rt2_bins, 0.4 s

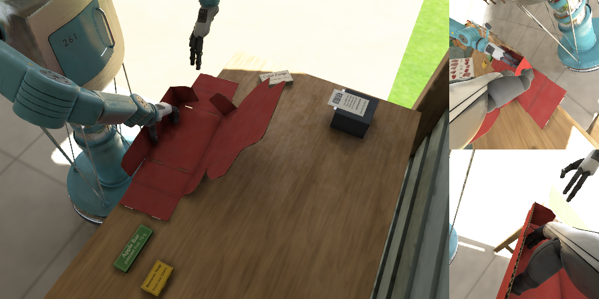R 370 -18 802, 4 0 -100, 7 100 0, 80, tips 15 -1 124, 21 94 125, 4 94 125. L 397 280 921, 29 20 -94, 6 97 23, 47, tips 61 -84 78, 27 -143 96, 4 -150 106. Base. Camera 857 -576 1689, -26 52 -81, 90 43 0

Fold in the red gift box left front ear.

0 113 129 129 128 128 128 41 128 128 128 128 128 128 128 128 128 139 105 135 117 152 170 129 128 128 128 128 128 128 128 128 128 128 128 128
